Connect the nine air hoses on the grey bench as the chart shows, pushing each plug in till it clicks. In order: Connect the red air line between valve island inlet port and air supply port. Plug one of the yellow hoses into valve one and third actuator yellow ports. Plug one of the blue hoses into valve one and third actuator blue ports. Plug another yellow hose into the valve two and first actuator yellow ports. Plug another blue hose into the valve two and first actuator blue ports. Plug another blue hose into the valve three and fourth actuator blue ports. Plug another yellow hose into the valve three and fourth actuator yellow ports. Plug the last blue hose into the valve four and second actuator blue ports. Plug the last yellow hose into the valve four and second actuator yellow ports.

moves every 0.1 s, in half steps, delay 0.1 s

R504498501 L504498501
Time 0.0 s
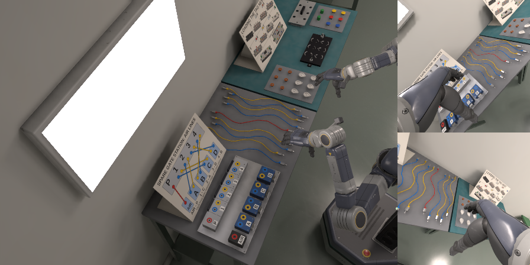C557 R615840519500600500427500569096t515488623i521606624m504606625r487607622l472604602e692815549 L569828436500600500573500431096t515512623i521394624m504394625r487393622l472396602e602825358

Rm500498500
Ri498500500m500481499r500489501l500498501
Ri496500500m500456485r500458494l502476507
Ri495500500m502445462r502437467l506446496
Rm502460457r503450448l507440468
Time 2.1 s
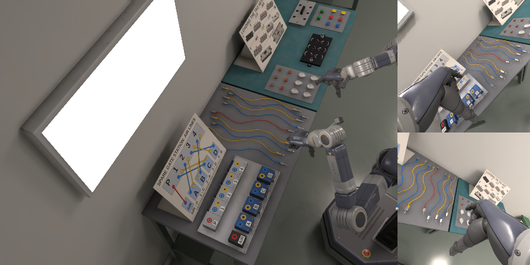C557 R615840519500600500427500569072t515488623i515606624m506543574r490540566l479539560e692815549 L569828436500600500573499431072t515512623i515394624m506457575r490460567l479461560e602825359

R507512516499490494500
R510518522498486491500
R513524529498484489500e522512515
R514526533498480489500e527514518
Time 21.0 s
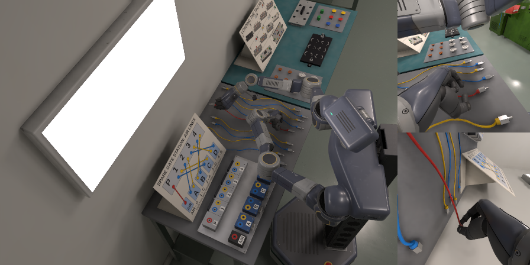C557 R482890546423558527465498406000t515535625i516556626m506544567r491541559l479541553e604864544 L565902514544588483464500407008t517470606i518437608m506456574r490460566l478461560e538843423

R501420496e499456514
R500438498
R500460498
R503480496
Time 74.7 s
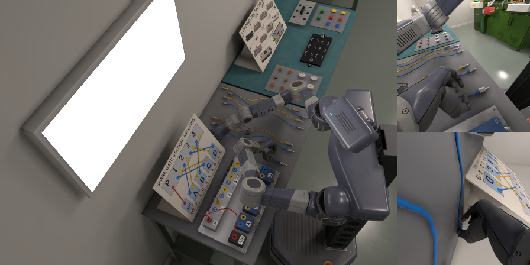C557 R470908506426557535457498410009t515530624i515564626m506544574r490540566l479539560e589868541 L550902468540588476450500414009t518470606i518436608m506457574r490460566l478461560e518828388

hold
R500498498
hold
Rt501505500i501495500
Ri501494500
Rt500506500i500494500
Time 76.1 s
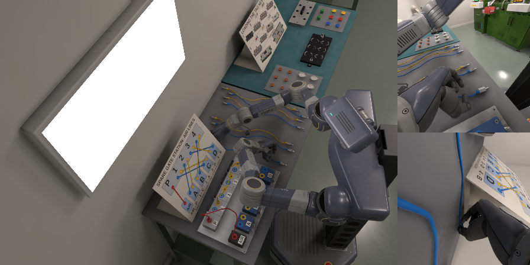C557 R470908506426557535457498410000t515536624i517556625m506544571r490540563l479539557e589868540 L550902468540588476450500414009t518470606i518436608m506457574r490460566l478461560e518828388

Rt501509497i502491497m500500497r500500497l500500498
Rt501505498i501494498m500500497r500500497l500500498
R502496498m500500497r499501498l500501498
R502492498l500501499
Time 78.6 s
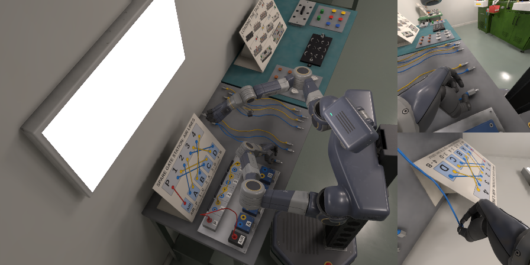C557 R473871512428558540450498413000t515535624i516556625m507544566r490542559l479540554e591850547 L553906466542588479455500411009t518470606i518436608m506457574r490460566l478461560e517829386

L507532495
L502520498
L500508498
L503502496
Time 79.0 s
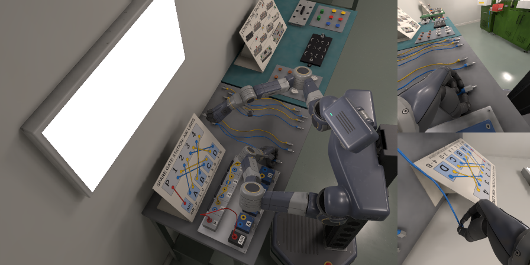C557 R473871512428558540450498413000t515535624i516556625m507544566r490542559l479540554e591850547 L554912465543588480457500410008t518470606i518437607m506457574r490460566l478461560e517833385

hold
Lt499499501
Lt499496501i500504501
hold
Lt499496500i500505500
Li501505500
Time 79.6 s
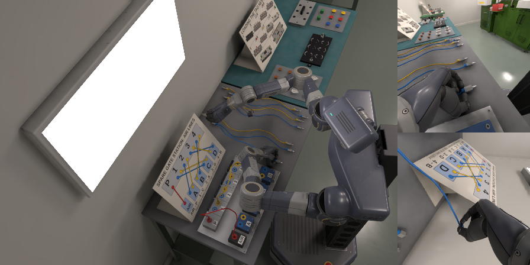C557 R473871512428558540450498413000t515535624i516556625m507544566r490542559l479540554e591850547 L554912465542588480457500410006t518468606i518438608m506457574r490460566l478461560e517832385

Lt500498500i501505500
Lt500502500i500501500
Lt500496498i501505497m500500499r500500499l501500499
Lt501490495i502510494m500500497r500500497l501500497
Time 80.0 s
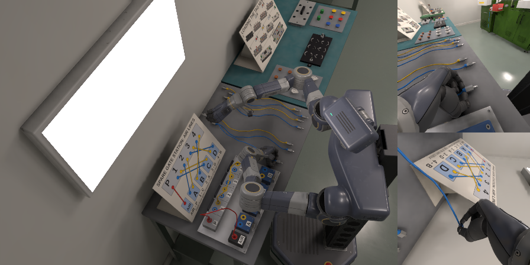C557 R473871512428558540450498413000t515535624i516556625m507544566r490542559l479540554e591850547 L554912465542588480457500410001t518466606i519443608m506457574r490460566l478461560e517832385

Lt501486493i502513492
Lm500500497r500500497l501500497
Lt501487493i501513493m500500497r500500497l501500498
Lm500500497l500500498
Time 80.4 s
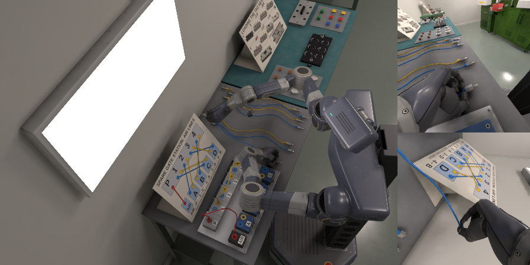C557 R473871512428558540450498413000t515535624i516556625m507544566r490542559l479540554e591850547 L554912465542588480457500410000t518465606i521445606m506457571r490460563l479461557e517833385

L502500498m500500497r500500497l500500498
R503498495 L502498498t501487493m500500497l500500498
R506496491 L502494498m500500497r500499497l500499498
R513492478496502497500 L502486498t501488494i502511494m500500497r500499497l500499498
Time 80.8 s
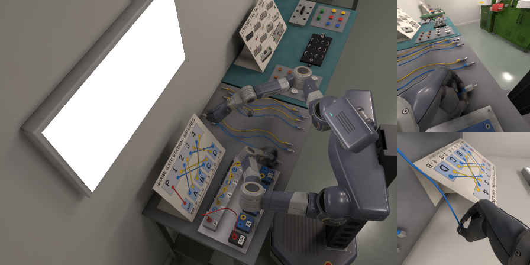C557 R473871512428558540450498413000t515535624i516556625m507544566r490542559l479540554e591850547 L554912465542588480457500410000t518464605i519445607m506457567r490460560l479461554e517832385

R520486461493504495500 L501478496t501492497i501507497l500499498
R531478439488506489500 L499468494504500503500t501494498i501506498m500499498r500499498
R540474422484508487500 L499460494507502505500i500506497l500499499
R546470413483508484500e468478496 L498452491510504510500i501507496m500499499r500499499
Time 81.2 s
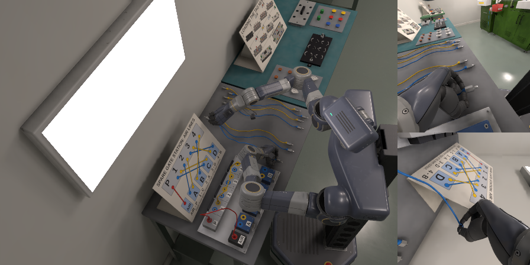C557 R476869506431561539449496414000t515535624i516556625m507544566r490542559l479540554e590849547 L554909465542588480457500410000t517464606i519445608m506457564r490459557l478460552e517829384

R551468410483506484500e466474495 L495446487516506511500m500499499r500498499
R553466409481506484500e461470492 L491442484520506512500
R552468413481508482500 L489442484522508515500
R551470431481508482500t500507498l500501500 L487442481524508515500
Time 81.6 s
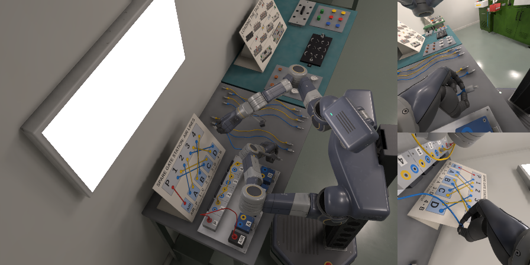C557 R488863485442575532443491419000t515535624i516556625m507544566r490542559l479540554e583844546 L552897463534594489454507412000t517465606i519445608m506455562r490457556l478459551e517821376

R551474457481506482500t500506499 L487444481526508513500
R549480498481506482500t501507498 L487444481526510513500
R546484536481508482500 L487444483526510513500
R543490568480508480500t501509498i501492498r500500499l501500499e568518518 L487444483526508513500
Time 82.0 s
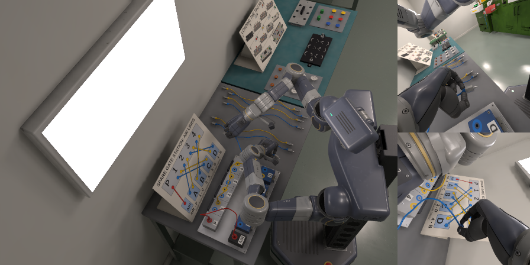C557 R499858476454586524437488423000t515535624i516556625m507544566r490542559l478541553e580840545 L548885460523597505447517417000t517465606i519445608m506455562r490457556l478459551e518816364

R537494581482510480500t501509497i502491497m500501498r500501498e572522517 L487444483526506513500t502492496
R522494562481510482500t501511497i502489496l500500498e544514507 L487442481526506513500
R507496528481510482500t501512496i502488495m500501498r500501498e512504502 L489442482526506513500t501493497
R487498483483512482500t501511497i501490496l500501499e470488496 L490444480526506513500
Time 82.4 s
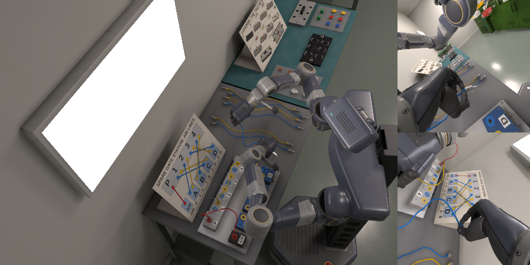C557 R507856490468594513430486430000t515535624i517556625m507545564r490543557l478541552e594844548 L545872457513596524440527425000t517465606i519445608m506455562r490457556l478459551e521815352

R470500447483514482500t500507498i500494498e437478489 L491444482525504515500t502491496i502508496
R457500422483514482500t500506499m500499501r500500501l501500501e416470481 L491444482525502517500t501493497i501507497
R451500409483514484500r500499501e406472471 L493444482523502519500
R448500404482514486500t501507498i501493498m500499502r500499501e407470463 L492448478521502518500i501507496
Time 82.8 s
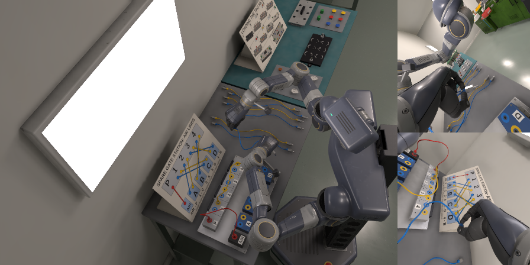C557 R503857484481598503423487438001t515535624i516556625m507545563r490543556l478542551e582840546 L543861455504592539435532432000t517465606i519445608m506455562r490457556l478459551e524816341

R450502404482514486500t501508497i501492497m500500501 L491458472521500518500
R450502404482516486500t501510497i502491497m500500499r500500499 L485470464522500521500
R450504402482516486500t501511496i502489496m500501498r500501499l500500499 L480482457520500520500
R448504404482516488500t501512496i502488496e426490440 L475490452518500522500
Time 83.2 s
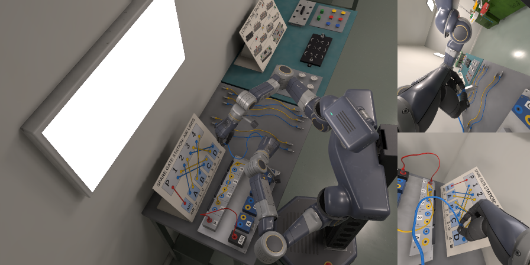C557 R491857460494599490414490450000t515535624i516556625m507544565r490542557l479541552e562835537 L539850449490582556429533438000t517465606i519445608m506455562r490457556l478459551e530818330

R448504406482516488500t501513496i502487495r500501499e431488435 L473496450518500522500
R450502406482516488500t501513496 L474498448518498524500
R451502407482516488500 L474498448515498526500
R453506407482516486500 L477500451515498526500
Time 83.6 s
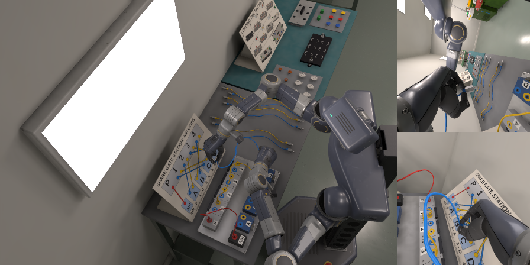C557 R479858439502597477408493461000t515536624i516556625m507545563r490543556l478541551e547833522 L532849439476571566424528442000t517465606i519445608m506455562r490457556l478459551e538829317

R453508409482516488500e454504423 L478506455515500526500
R457518418480516488500e463510431 L483520464516500524500
R463534431480516488500 L487532471513500525500
R469558449480514488500 L494544478513500525500
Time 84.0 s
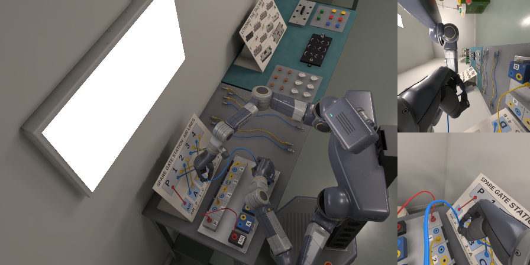C557 R469860418509593463404499473000t515536624i517556625m507545563r490543556l478541551e536834505 L527850429463556574419521444000t517465606i519445608m506455562r490457556l478459551e548841309

R478572465482514488500 L499554485515500526500
R493576476484512489500e499548485 L498558489516502524500e551596502
R508568481485510491500t501511496i501489496m500500499e505544497 L498560489514502523500t502491496i502508495
R526548481491506494500t501507498i501493498e507532505 L498562489512502521500t502490495i502510494
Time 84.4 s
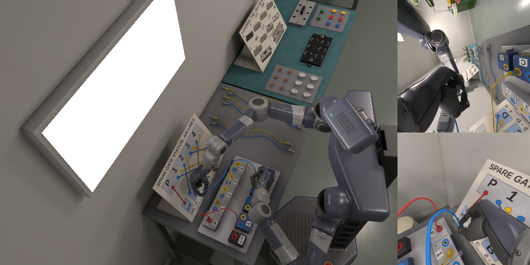C557 R464873409513587452402505482000t515536624i517556625m507545563r490543556l478541551e534844498 L525859425455541579417512446000t517465606i519445608m506455562r490457556l478459551e560860307

R539530479495504497500t501506498i501494498m500500501r500499500 L500558492511504516500t502488494i502511493
R543514480m500499502r500499501l501500501 L501550496508504512500t502487493i500512492
R540502482r500499502 L500542498505502507500t502486492i501513492
R529498487m500499502l500500502 L500528500t502487493i502512493
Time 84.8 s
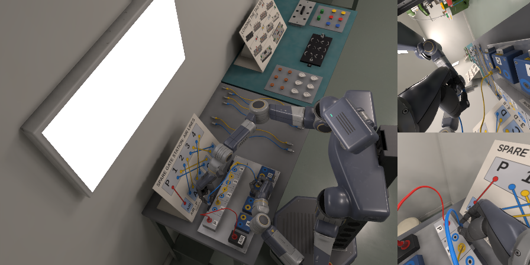C557 R471882403515583446401508486001t515535624i516556625m507545564r490542557l478541551e535849499 L524872423452526584414505449000t517464606i519445608m506455562r490457556l478459551e571875310

R518498493 L502516500500500500500t501491496i500508496l500499500
R511500498 Lt501493497i499506497
L502502500i500507496
hold
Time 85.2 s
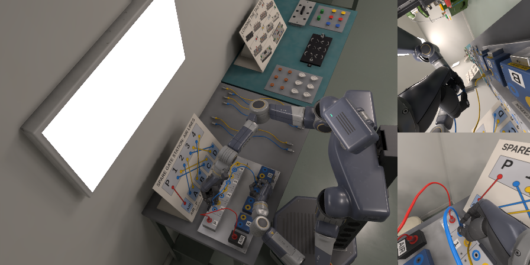C557 R475882401515583446401508486000t515535624i516556625m507544566r490542558l478541553e535849500 L524877423452524585414505450000t517465607i519445608m506455562r490457556l478458551e573878311

hold
L502498502
hold
R501498504
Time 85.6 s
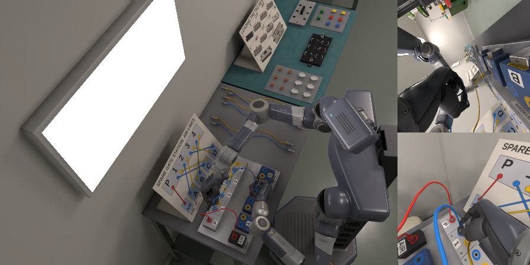C557 R475883401515583446401508486000t515535624i516556625m507544566r490542558l478541553e535849500 L524877423452524584414505450000t517465607i519445608m506455562r490457556l478458551e573878311

hold
R503498505
hold
hold
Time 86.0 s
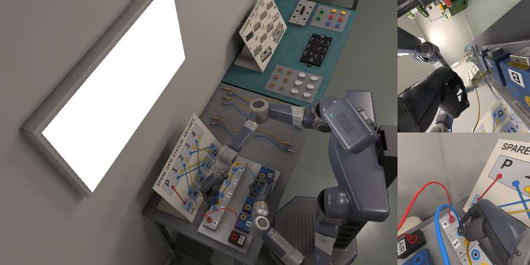C557 R475882402515583446401508486000t515535624i516556625m507544566r490542558l478541553e536849500 L524877423452524584414505450000t517465607i519445608m506455562r490457556l478458551e573878311

hold
R504506499497500505500 L502510500500500498500
R506514499494500509500 L504520503501500496500
R506520501495500507500e508518510 L504532503503500495500
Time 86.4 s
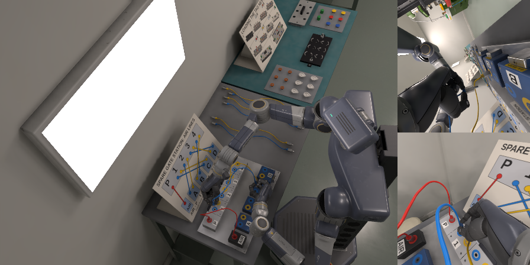C557 R476884401513582445401506486000t515535624i516556625m507544566r490542558l478541553e536850501 L524879423452524585414506450000t517465607i519445608m506455562r490457556l478458551e573878311

R506522501495500507500e507514507 L502540502504500493500
R504516501 L502538502502500492500
R504510501 L502530500
R502504500 L502520500500500498500
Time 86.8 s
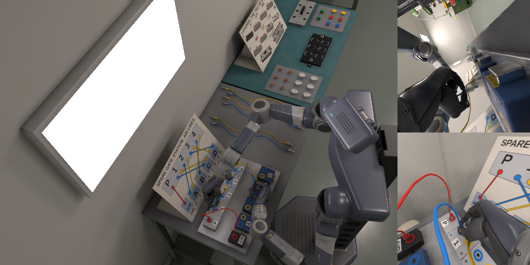C557 R476888401510581442401502486000t515535624i516556625m507544566r490542558l478541553e538853503 L524886423454525585414511450000t517465607i519445608m506455562r490457556l478458551e576882314

L502512500
hold
hold
hold
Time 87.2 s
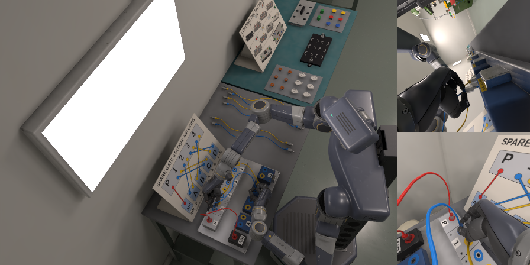C557 R476888401510581442401502486000t515535624i516556625m507544566r490542558l478541553e538854503 L524889423454525585414512450000t517465607i519445608m506455562r490457556l478458551e577883314

hold
hold
L503498505
hold
L502498502
